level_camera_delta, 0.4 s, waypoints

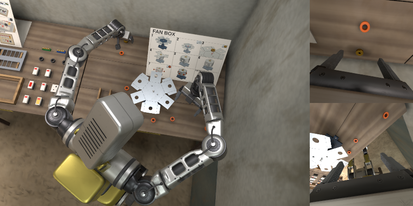R 194 1130 373, -23 94 -25, 74 0 -68, 110. L -142 1290 845, 8 95 29, -96 -1 29, 103. Base. Camera 1353, 4 95 32, 100 -4 0

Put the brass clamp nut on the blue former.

R500500500 L502507503504500499460 B500500500
